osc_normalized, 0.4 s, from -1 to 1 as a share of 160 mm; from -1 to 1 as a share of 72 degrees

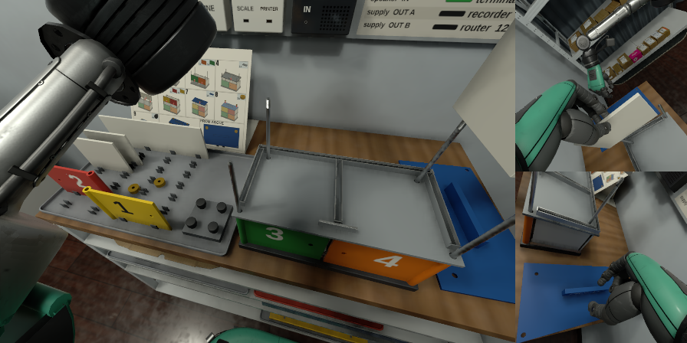R 447 -400 199, 0 0 -100, 50 87 0, 16, tips 15 25 125, 15 69 125, 6 43 74, -10 40 66, -21 39 59. L 425 -186 417, -1 -2 -100, 2 100 -2, 1, tips 15 -38 124, 22 -55 126, 5 -54 125, -13 -53 122, -28 -51 109. Base. Head 15 40. Camera 141 22 479, 64 20 -74, 26 -96 -4

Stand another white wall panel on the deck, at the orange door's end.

[0.000, 0.000, 0.000, 0.000, 0.000, 0.000, 0.66, 0.000, 0.000, 0.000, 0.000, 0.000, 0.000, 0.000, 0.000, 0.000, 0.000, 0.000, 0.000, 0.000, 0.000, 0.000, -0.043, -0.148, -0.002, -0.005, 0.001, -0.052, 1.00, 0.000, 0.000, 0.000, 0.000, 0.000, 0.000, 0.000, 0.000, 0.000, 0.000, 0.000, 0.000, 0.000, 0.000, 0.000, 0.000, 0.000, 0.000, 0.000, 0.000]
